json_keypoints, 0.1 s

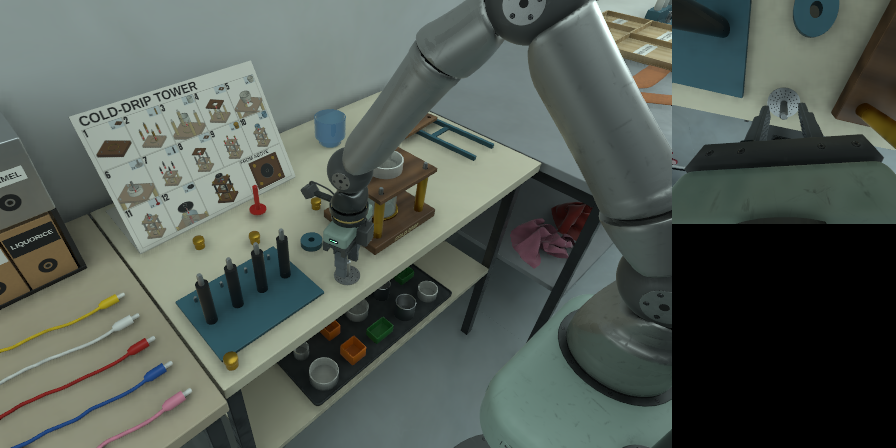R 483 135 37, 0 0 -100, 35 -94 0, 40. Base. Camera 30 561 690, 57 -49 -66, -65 -76 1
{"arm": {"points": [483.2, 135.5, 156.6, 472.6, 163.5, 36.5, 493.7, 107.1, 36.6]}, "base": [0.0, 0.0, 0.000]}

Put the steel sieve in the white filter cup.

{"arm": {"points": [483.2, 135.6, 156.9, 479.6, 144.9, 36.9, 486.7, 126.0, 36.9]}}
